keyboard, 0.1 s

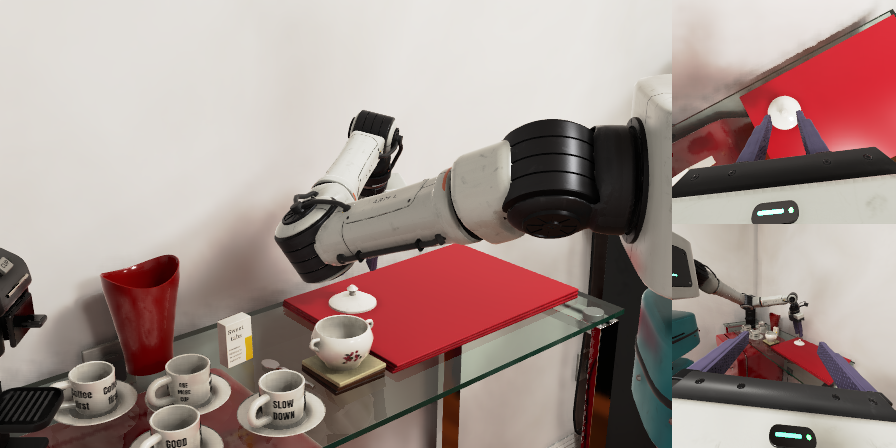R 592 348 1101, -99 7 13, 14 5 99, 128. L 23 543 1305, -11 94 33, 95 0 31, 46. Camera 638, -1 34 94, 100 2 0

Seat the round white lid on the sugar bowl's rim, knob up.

L> a1 f5 w1
